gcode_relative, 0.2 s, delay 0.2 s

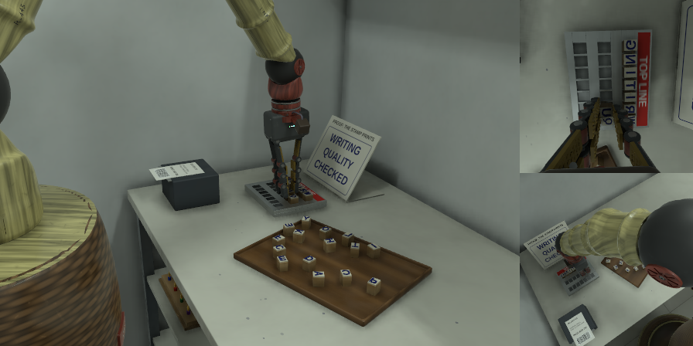R 534 428 52, 4 1 -100, 95 30 5, 19. Base. Camera 330 -682 531, 11 92 -37, 99 -13 0

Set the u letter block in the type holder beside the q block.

G91 G1 X1.4 Y0.5 Z-2.8 A-0.1 B1.8 C0.0 S9.2
